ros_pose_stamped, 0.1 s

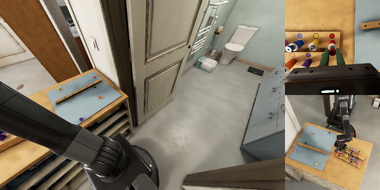R 571 213 118, 0 0 -100, -5 -100 0, 19. Base. Head -45 48. Camera -113 -55 576, 47 -47 -74, -71 -71 0
pose: {position: {x: 0.5712, y: 0.2134, z: 0.1180}, orientation: {x: -1.000, y: 0.024, z: 0.000, w: 0.000}}
gripper: {position: 0.0192}
base: {forward: 0.0000, left: 0.0000, turn_left: 0.000}
head: {pan: -0.787, tilt: 0.839}

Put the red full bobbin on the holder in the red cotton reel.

pose: {position: {x: 0.5710, y: 0.2132, z: 0.1168}, orientation: {x: -1.000, y: 0.024, z: -0.001, w: 0.000}}
gripper: {position: 0.0003}
base: {forward: -0.0001, left: 0.0000, turn_left: 0.000}
